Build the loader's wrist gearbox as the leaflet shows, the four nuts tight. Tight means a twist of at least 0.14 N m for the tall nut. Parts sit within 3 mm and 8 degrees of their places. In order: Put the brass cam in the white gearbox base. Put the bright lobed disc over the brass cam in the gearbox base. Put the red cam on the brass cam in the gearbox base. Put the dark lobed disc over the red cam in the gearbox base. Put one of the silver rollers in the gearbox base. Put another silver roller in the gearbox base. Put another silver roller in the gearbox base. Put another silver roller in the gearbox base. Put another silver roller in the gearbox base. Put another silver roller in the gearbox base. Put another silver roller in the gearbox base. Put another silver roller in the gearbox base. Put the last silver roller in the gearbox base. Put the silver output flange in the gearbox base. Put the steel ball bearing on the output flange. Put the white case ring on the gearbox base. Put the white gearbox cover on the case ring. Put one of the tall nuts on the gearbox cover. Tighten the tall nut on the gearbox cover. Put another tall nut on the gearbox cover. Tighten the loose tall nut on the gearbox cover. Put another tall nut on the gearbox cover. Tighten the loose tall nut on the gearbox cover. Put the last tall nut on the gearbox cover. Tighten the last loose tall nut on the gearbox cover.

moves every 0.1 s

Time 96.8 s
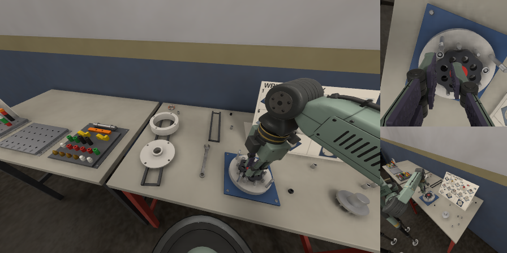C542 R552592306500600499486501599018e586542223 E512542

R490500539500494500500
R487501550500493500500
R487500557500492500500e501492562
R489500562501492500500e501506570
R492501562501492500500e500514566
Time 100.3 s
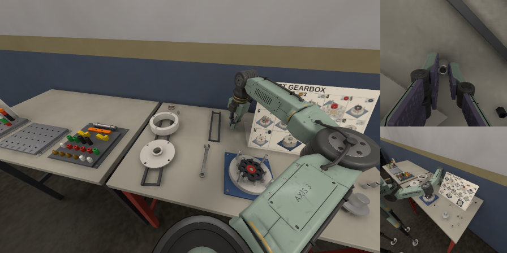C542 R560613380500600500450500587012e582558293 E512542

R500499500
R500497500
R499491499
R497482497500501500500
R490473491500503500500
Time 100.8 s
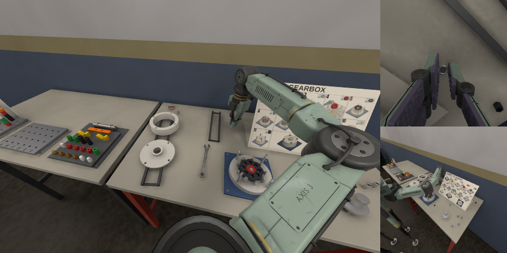C542 R559607379500600500451500587011e582556292 E512542

R480467482500507500500e499479490
R475467471500511500500e502475481
R474470460500514500500e505476473
R480478450499516501500e509480463
R489488442499517501500e513486454
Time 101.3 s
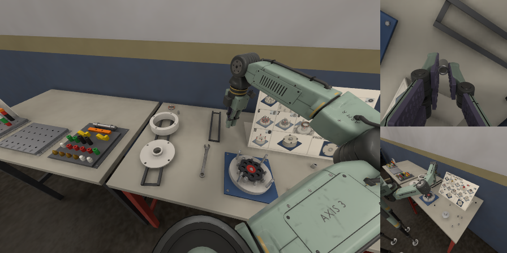C542 R548593360501600501471499596011e584545280 E512542

R502495439499517501500e514490446
R513497438499517501500e513494440
R522498440498518501500e510497437
R528499445498518501500e506500438
R533502449499518501500e503504439
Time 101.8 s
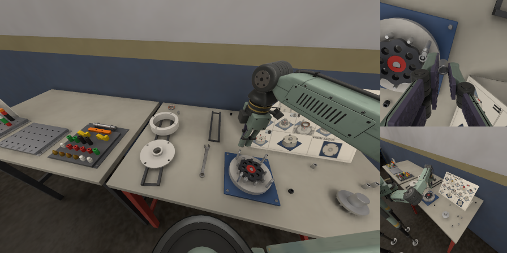C542 R557592331500600500502500600011e589542250 E512542

R537506450499518500500e500508439
R535510454499516500500e497509444
R531514461499513500500e496511453
R522513473499509500500e497510467
R514510484499505500500e498507481
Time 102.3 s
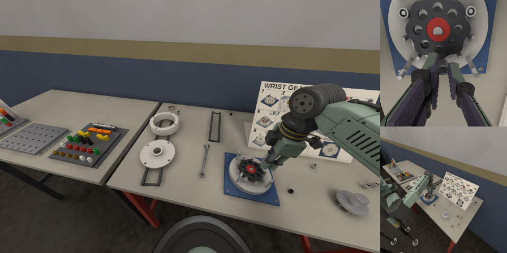C542 R571598311500600500525500597011e588548224 E512542

R507505493
R503502497500501500500
hold
hold
hold
R499501501499500499500
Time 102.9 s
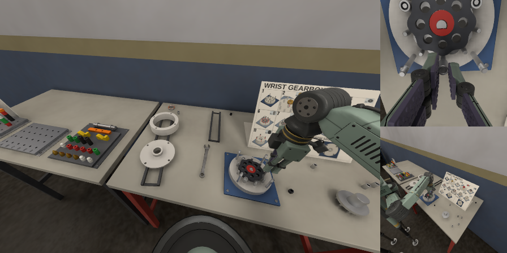C542 R573599310500600500526500597011e588548221 E512542

R499502502
R499503502499500498500
R500504501499500499500
R501505500
R501506499
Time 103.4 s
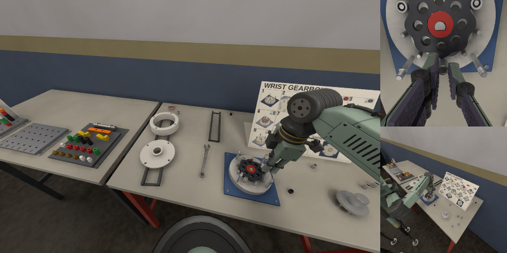C542 R573600311502600498526501597011e589548223 E512542

R500506499
R500506500
R501506500
R501506500
hold
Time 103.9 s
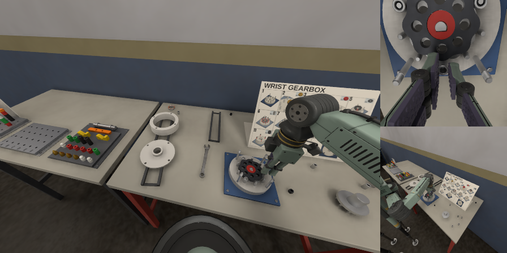C542 R573603310502600498526501597011e589550223 E512542

R501502500
hold
hold
R501500500500500500514
R501500500500500500506
hold
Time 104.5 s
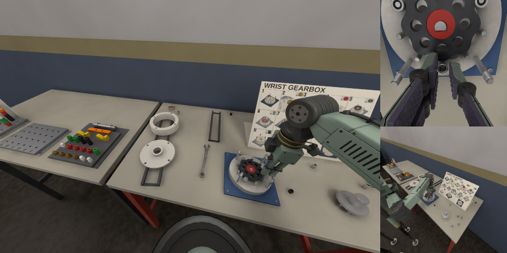C542 R573604310501600498526501597014e589550223 E512542

hold
R500499500
R500496500
R502490500e497493499
R504483501e497492499
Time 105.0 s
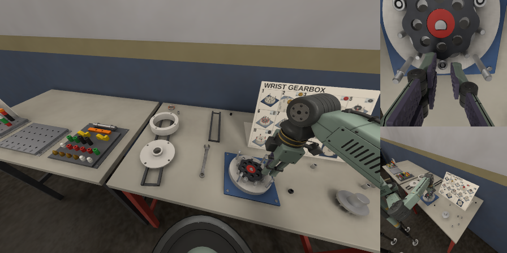C542 R573602310501600498526501597017e589549223 E512542

R513481502e497492500
R526484504
R540490507
R552496510501500501500e505507508
R559500512e506508511
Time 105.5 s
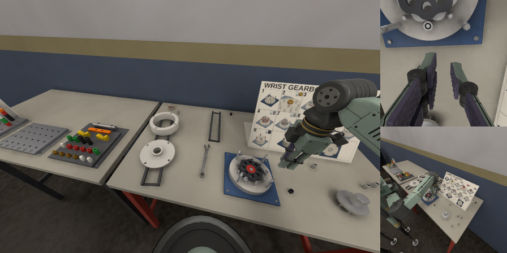C542 R589595313500600499526501597017e589549225 E512542

R564503512e507508516
R562509511e507510518
R562516511e508513520
R557521510501500499500e508516520
R549522509e507515519
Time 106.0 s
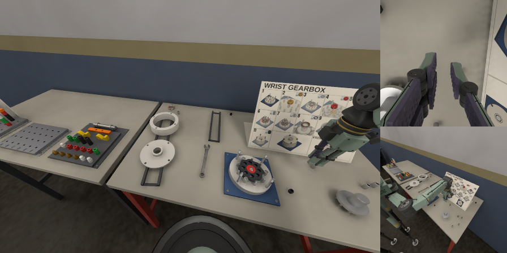C542 R618599318499600499526501597017e593555234 E512542

R534517507e504510513
R521510505
R509505502
hold
hold
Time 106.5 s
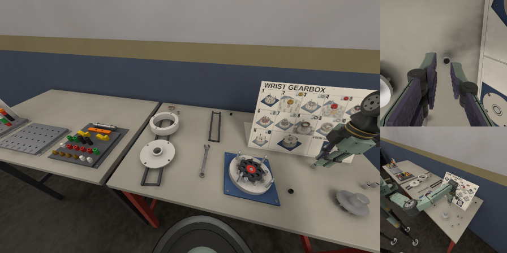C542 R630606321500600500526500597017e594558239 E512542

hold
R500504502500500500509
R501509504
R502514504
R502515502
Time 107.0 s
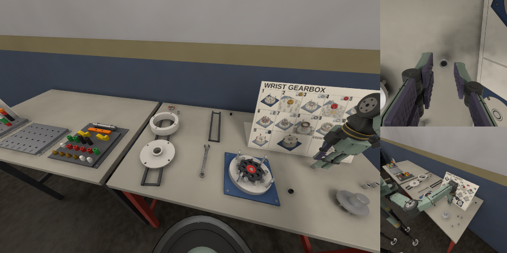C542 R631609322500600500526500597026e595560240 E512542

R501512500
R500508500
hold
hold
hold
R500500500500500500473
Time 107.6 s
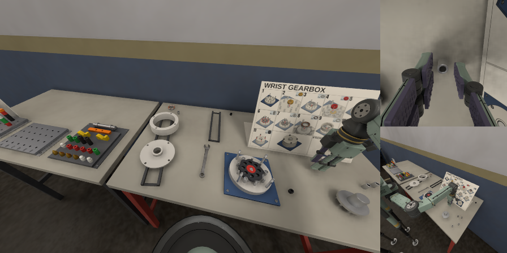C542 R631612322500600500526500597026e595562240 E512542

hold
hold
hold
hold
hold
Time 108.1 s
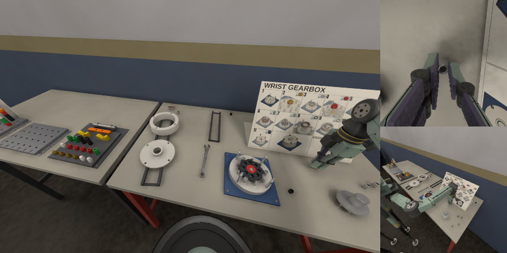C542 R631613322500600500526500597012e595562240 E512542

R499499500
R499498500
R499495500
R497487500
R492477499e497486499
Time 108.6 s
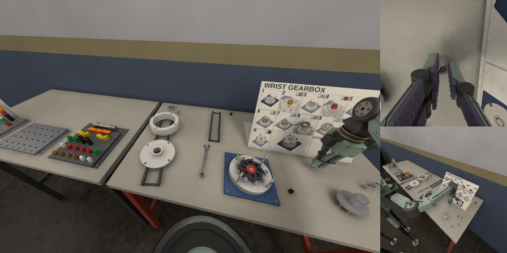C542 R630610322500600500526500597011e595561239 E512542

R480467500e494478495
R467461501
R452460502
R442465502e492479491
R436476503e492480492
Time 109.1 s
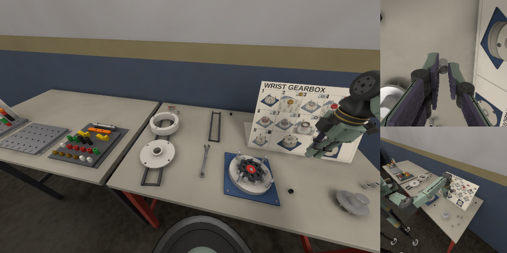C542 R611592322501600500526500597011e592550236 E512542

R433487503500500501500e494486495
R433496503e496491498
R433499503e497491502
R438499502e497490505
R445499501e497491507
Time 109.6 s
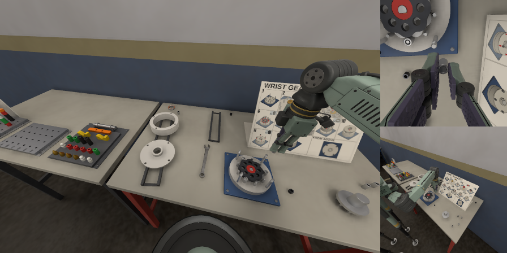C542 R578588324501600500526500597011e589543235 E512542

R457504501e498495507
R471510502e500499507
R486519502e503505505
R495523503e504508503
R499520501
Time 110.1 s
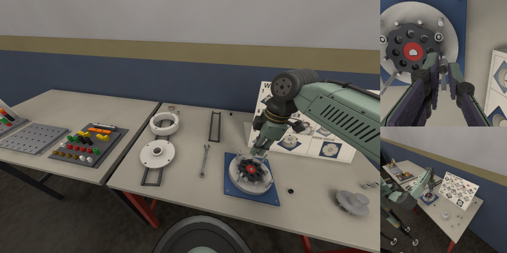C542 R565594324500600500526500597011e589543238 E512542

R500512500
hold
R500501500
hold
hold
R501501500
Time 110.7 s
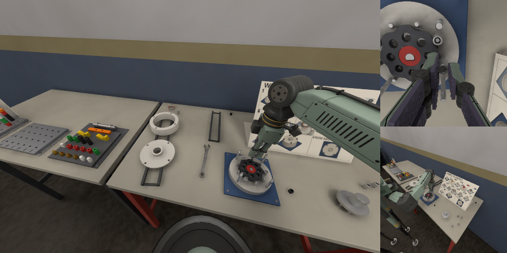C542 R565598325500600500526500597011e590545238 E512542

R502503500501500499500
R502505500
R502506500501500499500
R501506500
R501506500
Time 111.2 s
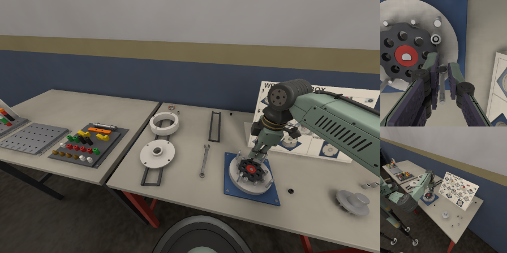C542 R565600325501600502526498597011e590546237 E512542

R500500500
hold
hold
hold
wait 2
R501500500
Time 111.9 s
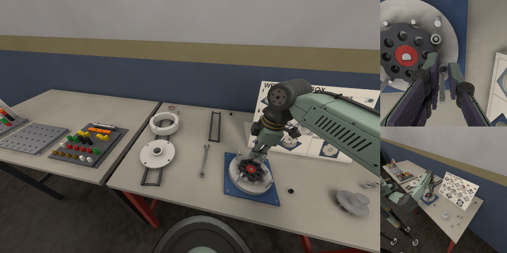C542 R565600325501600501526498597011e590546237 E512542

R501499500
R501498500
R500498499500500499500
R499499499501500499500
R499502499501500499500
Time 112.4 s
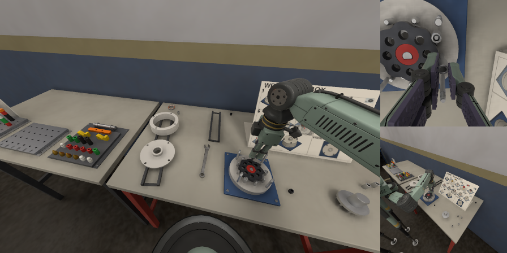C542 R565599324502600502526497597011e590546237 E512542

R499505500
R499506500
R499506499
R500506499
R500506499
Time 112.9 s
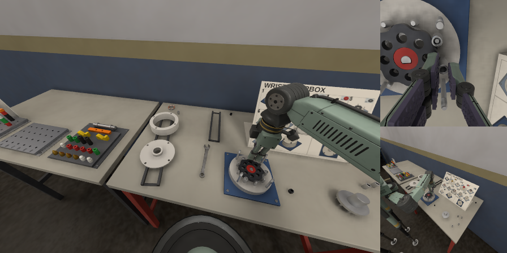C542 R565602324502600502526497597011e591547236 E512542

R500506500499500500500
R500505501
R500500500500500500500
hold
hold
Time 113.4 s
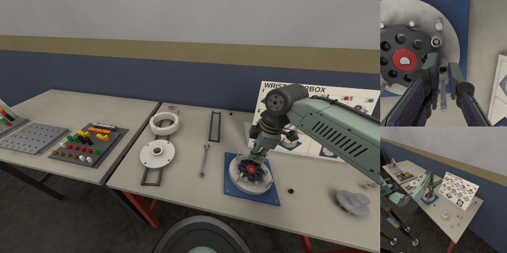C542 R565603324502600503526497597011e591548236 E512542

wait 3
R500499499
hold
R500498500
hold
R500500500
R501502499
R501503500
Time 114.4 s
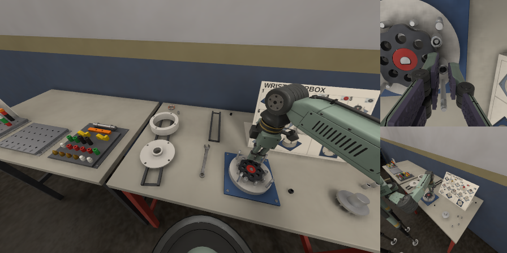C542 R565603324502600503526497597011e591548237 E512542

R500504500
R500505500
R500500500
hold
hold
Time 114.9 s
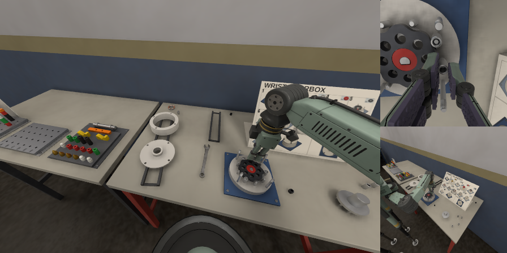C542 R565603324502600502526497597011e591548237 E512542

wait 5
R501499500
R501499500500500499500
R500499500501500499500
R500500500
R500502500
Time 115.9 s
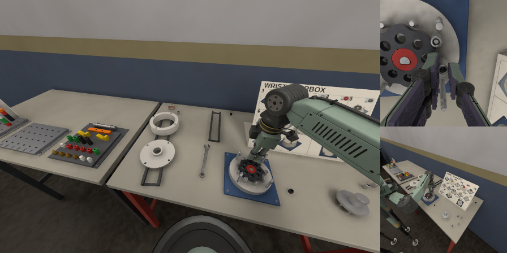C542 R565603324503600503526496597011e591548236 E512542

R500504500
R500504499499500500500
R500500500500500500500
hold
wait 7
R500499500
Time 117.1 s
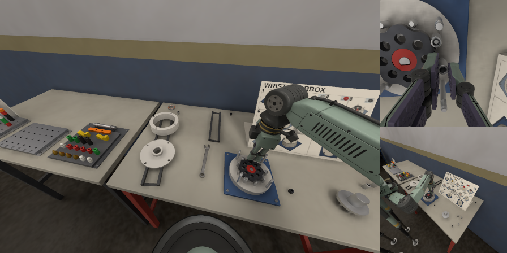C542 R565603324503600503526496597011e591548236 E512542

R500500500
R500501500
R500503500
R500504500
R500505500
R500500500
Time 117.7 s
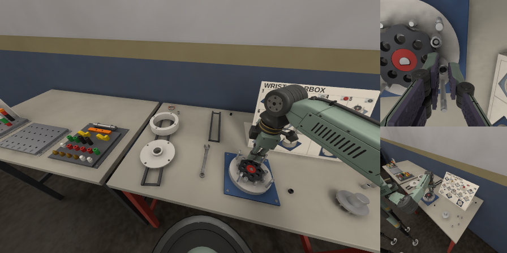C542 R565603325503600504526496597011e591548237 E512542

hold
hold
hold
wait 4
R501499500501500500500
hold
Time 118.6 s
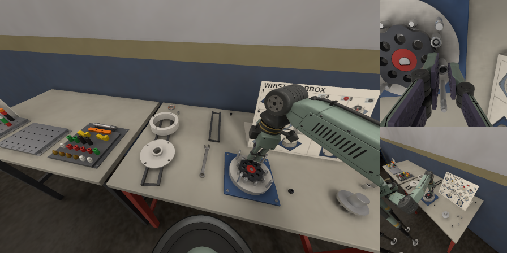C542 R565603324503600504526496597011e591549236 E512542

R501499501502500500500
R501501501
R501502501
R501503501
R501503501
hold
R501500501
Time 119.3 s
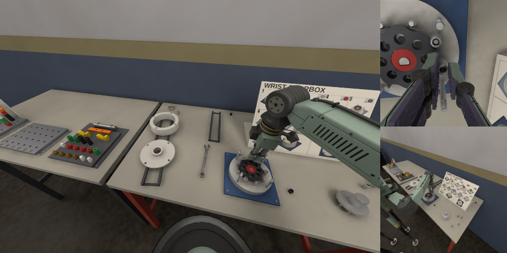C542 R565603324503600505526494596011e592550236 E512542

hold
hold
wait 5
R501499500
R501499500501500499500
R501499500502500499500
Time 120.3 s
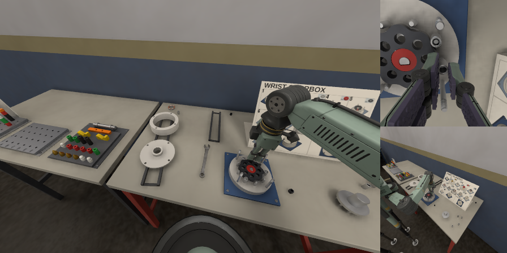C542 R565603324503600506526494596011e592550235 E512542

R501501500
R501503500
R501504500
R500505500
R501500500
hold
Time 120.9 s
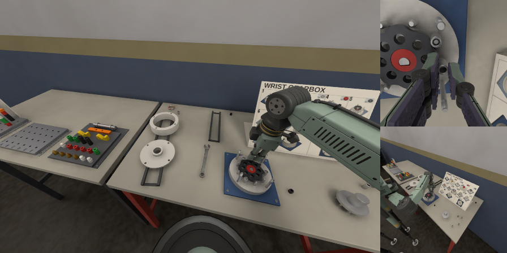C542 R565603324503600507525492596011e592550234 E512542

hold
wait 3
R501498501
R501495501
R501492500
R500491500
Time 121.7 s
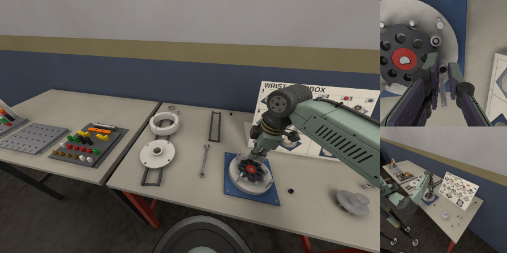C542 R565601324503600507525492596011e592550234 E512542

R500493500
R500495501500500500500
hold
hold
hold
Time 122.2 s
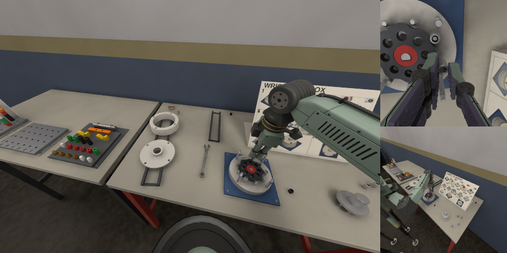C542 R565599324503600507526492596011e591549235 E512542

R499494500
R500488500500501500500
R501478500500506500500e495486499
R502472498500513501500e492480497
R503477497500524501500e495488498
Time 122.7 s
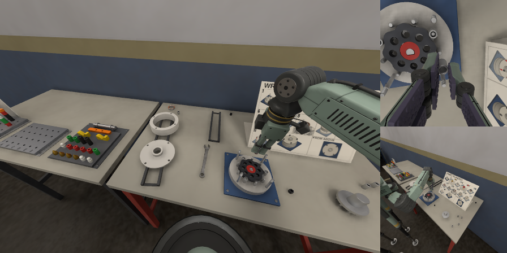C542 R566590324504600507538492592011e589544234 E512542

R504487496501534501500e498497498
R505496496501540502500
R506498495500543502500e499498497
R506499495500543502500e498496497
R506500495500544502500e500500498
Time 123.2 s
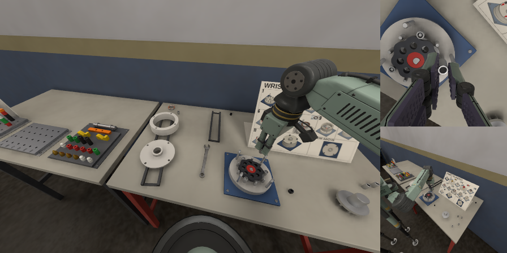C542 R568587322505600505586493550011e588542233 E512542

R506500495500544503500e500501498
R505500495500544503500e499499497
R505501495499544503500e500502499
R505502495499543503500
R504506496499537503500
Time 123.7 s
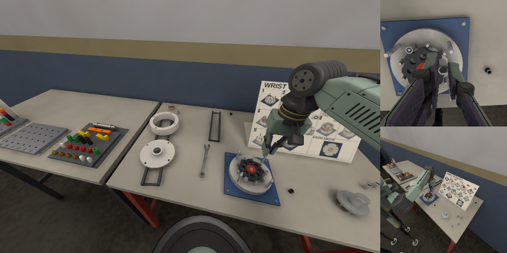C542 R571588319502600501595499468011e588542231 E512542

R503511496499529502500e501503496
R502520496499519501500e507516498
R501526498500510501500e509521498
R500521499
R499512500500501500500
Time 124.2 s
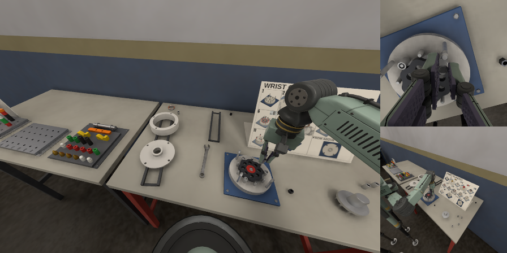C542 R572598318500600500584500446011e590548230 E512542

R500505500
hold
hold
hold
hold
R499501501500500497500
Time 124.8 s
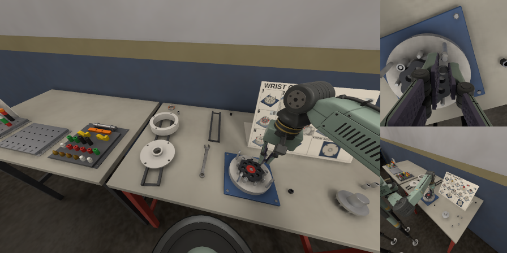C542 R572599318500600500584500446011e590549230 E512542

R499502501499500495500
R499504501
R500505500
R500506500
R500506500
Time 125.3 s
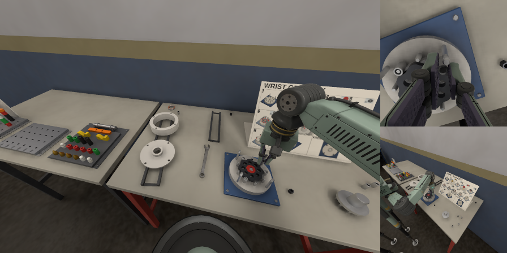C542 R572601318504600499584496446011e590548231 E512542

R500506500
R500506500
R499506500
R499505501
R500503501499500500500
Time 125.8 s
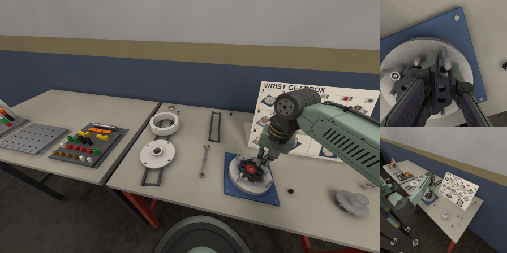C542 R572604318505600499584495446011e591549232 E512542

hold
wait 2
R499500500
hold
R499499499
hold
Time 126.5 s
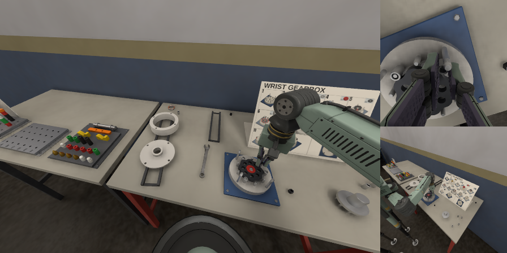C542 R571604318505600498584495446011e591549232 E512542

hold
R499500499
R500500499
R500500500
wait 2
R501500500498500502500
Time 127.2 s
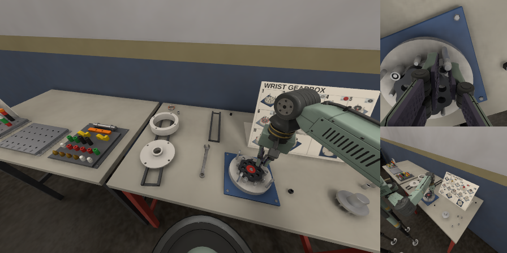C542 R572604318504600498584495446011e591549232 E512542

R501500501496500503500
R501500502495500503500
R501500501496500502500
R501500501
hold
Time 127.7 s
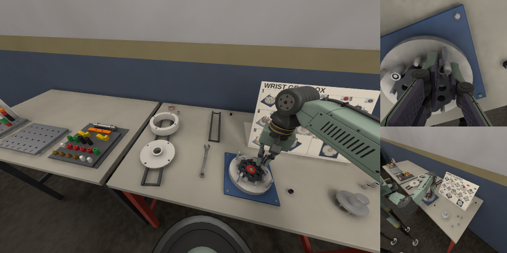C542 R572604319500600492584496446011e592549236 E512542

R500500499504500498500e497497492
R499499498507500496500
R499499498506500496500
hold
hold
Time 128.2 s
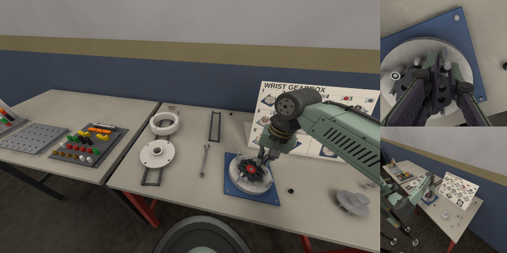C542 R572603318504600499584496446011e591548231 E512542

R500500500499500500515
R500500500500500500507
hold
hold
hold
R500496500
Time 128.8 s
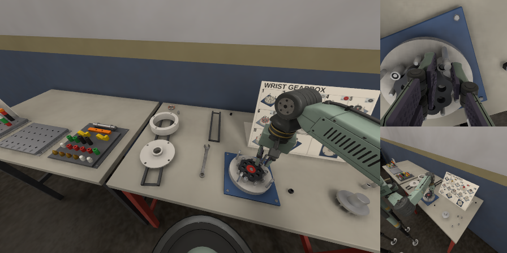C542 R572603318504600499584496446018e591548231 E512542

R501490500
R501479500
R502472500500501500500
R509475499
R519485497500502501500e497495495
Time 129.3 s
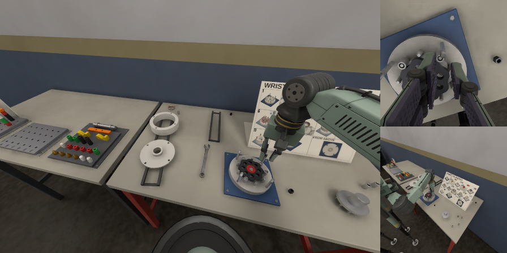C542 R573593318504600499584496445018e589545231 E512542

R534494493500504501500e498500489
R547500490500506500500e499505487
R556501490500507500500e501509489
R562501490500508500500e501508492
R565500489501508500500e502508495
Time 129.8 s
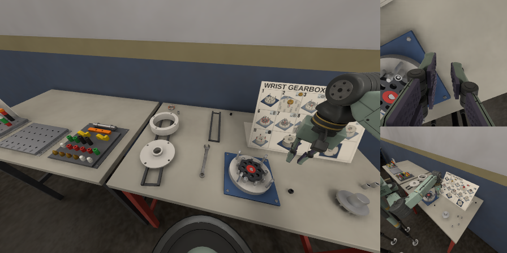C542 R597592314502600499578497437018e589548226 E512542

R566501487501508500500e502507498
R567501487501508500500e503507503
R564503488500508500500e504506508
R563506490500508500500e506508514
R562512491500508499500e507509518
